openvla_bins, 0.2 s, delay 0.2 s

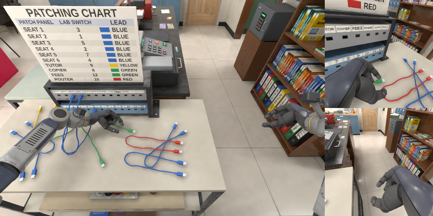R 373 43 553, -45 37 81, 53 -62 58, 15, tips 15 25 124, 15 68 125, 6 43 74, -10 40 66, -22 39 59. L -200 87 715, 67 64 37, -31 70 -65, 16, tips 15 -25 125, 15 -68 126, 7 -43 75, -10 -40 66, -22 -40 59. Base. Head 0 47. Camera 1493, 1 -68 -73

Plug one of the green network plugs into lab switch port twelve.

129 128 128 128 128 128 40 128 128 128 128 128 128 128 128 128 128 128 128 128 128 128 128 128 128 128 128 128 40 128 128 128 128 128 128 128 128 128 128 128 128 128 128 128 128 128 128 128 128
